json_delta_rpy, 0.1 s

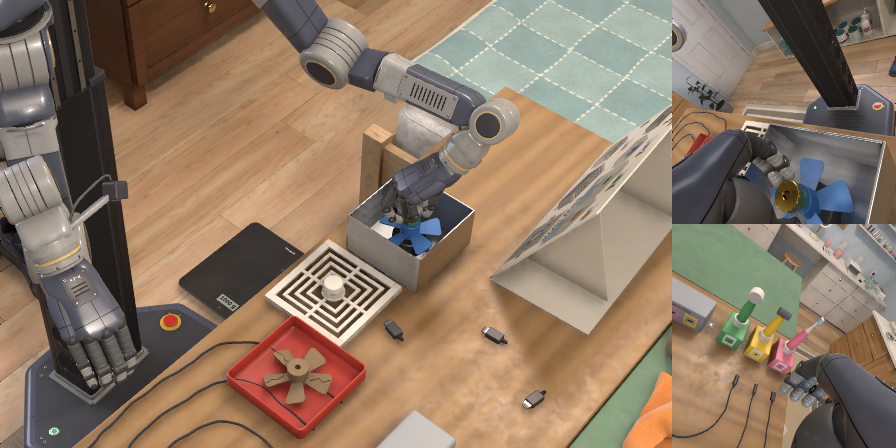R 386 -356 303, 0 0 -100, 96 -29 0, 62, tips 14 8 125, 21 85 125, 4 86 125, -12 86 122, -28 88 109. L 470 266 86, 0 0 -100, 71 71 0, 34, tips 16 -22 124, 24 -71 126, 7 -71 125, -10 -43 57, -22 -41 51. Base. Camera 1098 -906 1465, -38 57 -73, 82 58 2

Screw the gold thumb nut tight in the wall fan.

{"left": {"position": {"x": 0.7, "y": -0.6, "z": 0.1}, "rotation": {"roll": -0.1, "pitch": 0.0, "yaw": 12.0}, "grip": 0.40, "thumb": {"thumb_x": -0.5, "thumb_y": -1.0, "thumb_z": 0.0}, "ring": {"ring_x": 1.0, "ring_y": 2.1, "ring_z": -0.3}}}
